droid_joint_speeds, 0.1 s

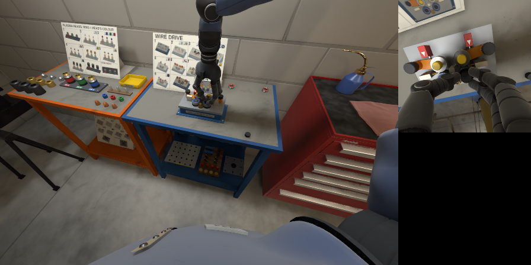R joints 125 26 -121 114 -64 23 -59, 690 -85 107, 0 1 -100, -60 -80 0, 16, tips 0 -20 175, 15 17 177, -15 20 178. Torso joints 605. Base. Camera 133 -10 535, 63 -4 -77, -7 -100 0

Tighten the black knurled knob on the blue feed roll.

[0.11, -0.05, -0.10, 0.01, 0.06, 0.07, -0.88, 0.90, 0.000, 0.000, 0.000, 0.000, 0.000, 0.000, 0.000, 0.000, 0.000, -0.003, 0.000, 0.000, 0.00]
